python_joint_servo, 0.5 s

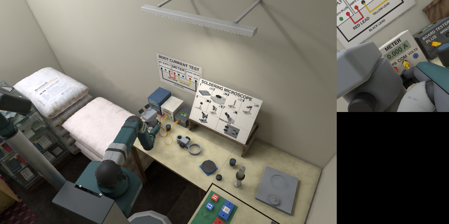R joints -11 93 78 -70 82, 702 166 859, 64 74 -23, 76 -66 0, 67, tips 15 7 124, 21 92 125, 4 87 125. Torso joints 809. Base. Camera -246 -500 2156, 61 33 -72, 38 -92 -9
arm.servo_j([-0.198, 1.623, 1.358, -1.227, 1.434])
arm.gripper.move(0.067)
arm.move_thumb(0.015, 0.007, 0.124)
arm.move_index(0.021, 0.092, 0.125)
arm.move_middle(0.004, 0.087, 0.125)
torso.move(0.809)
base.move(0.000, 0.000, 0.000)

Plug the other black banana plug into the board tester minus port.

arm.servo_j([-0.194, 1.622, 1.360, -1.228, 1.433])
arm.gripper.move(0.082)
arm.move_thumb(0.015, -0.003, 0.125)
arm.move_index(0.021, 0.097, 0.126)
arm.move_middle(0.004, 0.098, 0.126)
